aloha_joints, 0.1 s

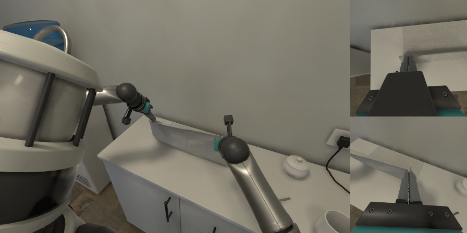R joints 47 45 -39 115 -137 70 30, 536 -131 195, 74 29 -60, 35 -94 -1, 2. L joints 100 50 -97 101 -110 71 -124, 541 195 200, 54 1 -84, 1 -100 -1, 2. Torso joints 211. Camera 18 -227 676, 70 41 -58, 48 -88 -4
[1.754, 0.870, -1.688, 1.769, -1.925, 1.235, -2.160, 0.02, 0.820, 0.784, -0.672, 2.012, -2.384, 1.224, 0.521, 0.02, 0.211]

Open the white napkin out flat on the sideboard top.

[1.708, 0.927, -1.720, 1.895, -1.947, 1.246, -2.088, 0.02, 0.626, 0.885, -0.656, 2.155, -2.465, 1.107, 0.570, 0.01, 0.211]
